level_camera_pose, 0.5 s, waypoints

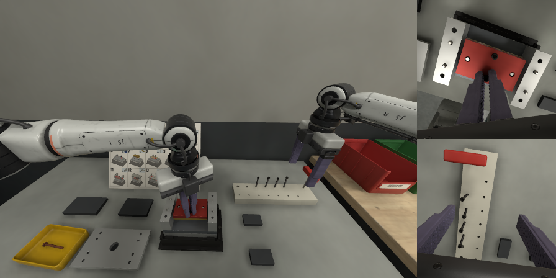R 327 349 364, 0 100 0, -3 0 -100, 102. L -55 390 243, 0 100 0, 90 0 44, 9. Base. Camera 527, 0 51 86, 100 0 0
R582587341500600500497500400102 L486598311500600500590500544009 B500500500

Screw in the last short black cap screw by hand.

L486598311500600500581500442000
